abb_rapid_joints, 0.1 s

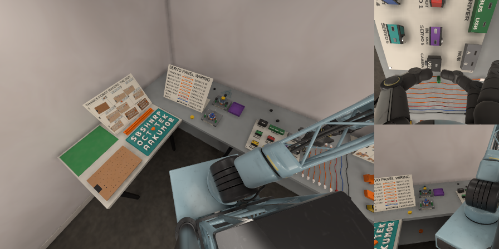R joints 87 42 9 104 -10 35 -25, 168 -654 86, 0 0 -100, 68 -73 1, 17, tips 0 -21 158, 30 124 157, 0 19 160, -30 124 157. Torso joints 502. Base. Camera 9 186 872, 54 -13 -83, -24 -97 0
MoveAbsJ [87.5,41.8,9.0,103.8,-10.1,34.8,-25.3], vmax, fine, tool0;
g_MoveTo 16.6;
Set_thumb [0.0,-20.9,157.7];
Set_index [30.3,124.4,157.4];
Set_middle [0.0,19.0,160.1];
Set_ring [-30.3,124.3,156.9];
Set_torso [502.1];
Set_base [0.0,0.0,0.0];

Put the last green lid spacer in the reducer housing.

MoveAbsJ [88.0,45.3,5.8,98.0,-7.0,36.3,-19.6], vmax, fine, tool0;
Set_thumb [0.0,-20.8,157.8];
Set_index [30.3,124.3,157.5];
Set_middle [0.0,18.6,160.1];
Set_ring [-30.3,124.0,157.3];
Set_base [0.1,0.0,0.0];
